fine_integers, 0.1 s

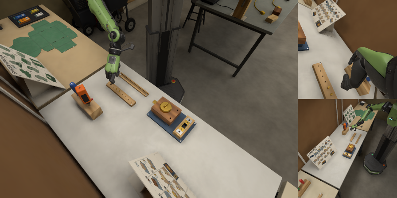R 357 -477 162, 9 -14 -99, 86 -49 15, 22, tips 17 21 107, 17 72 108, 6 43 74, -10 40 66. Base. Camera 928 -479 806, -51 18 -84, 32 95 1
35720,-47674,16198,25757,14879,111,2208,1685,2074,10689,1653,7231,10802,598,4334,7386,-974,4043,6584,0,0,0

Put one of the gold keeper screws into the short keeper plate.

35736,-47706,16188,25766,14878,101,2243,1683,2026,10789,1649,7384,10999,599,4334,7541,-986,4067,6579,0,0,0
